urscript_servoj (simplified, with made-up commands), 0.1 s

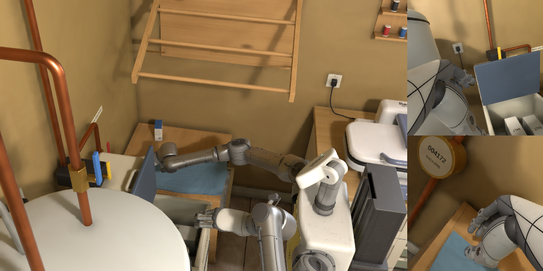R joints 50 52 -57 59 55 -31 23, 832 -485 43, 18 -6 -98, 98 6 18, 25, tips 16 32 134, 26 72 137, 8 75 136, -11 80 133. L joints 110 96 -48 135 -83 76 -92, 389 166 555, 34 -40 -85, -94 -12 -32, 104, tips 9 10 133, 25 -112 135, 6 -113 135, -11 -113 131. Torso joints 449. Camera 329 1039 1595, 10 -77 -63, -99 -16 4
right: servoj([0.8809, 0.9102, -0.9958, 1.0303, 0.9541, -0.5364, 0.4036])
right: rq_move(193)
right: set_thumb([0.016, 0.032, 0.134])
right: set_index([0.026, 0.072, 0.137])
right: set_middle([0.008, 0.075, 0.136])
right: set_ring([-0.011, 0.080, 0.133])
left: servoj([1.9235, 1.6793, -0.8294, 2.3530, -1.4459, 1.3326, -1.6058])
left: rq_move(0)
left: set_thumb([0.009, 0.010, 0.133])
left: set_index([0.025, -0.112, 0.135])
left: set_middle([0.006, -0.113, 0.135])
left: set_ring([-0.011, -0.113, 0.131])
set_torso([0.449])

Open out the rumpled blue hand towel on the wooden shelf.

right: servoj([0.8831, 0.9908, -0.9836, 1.1428, 1.0035, -0.5871, 0.3739])
right: rq_move(104)
right: set_thumb([0.012, 0.011, 0.134])
right: set_index([0.025, 0.089, 0.136])
right: set_middle([0.007, 0.089, 0.136])
right: set_ring([-0.011, 0.090, 0.132])
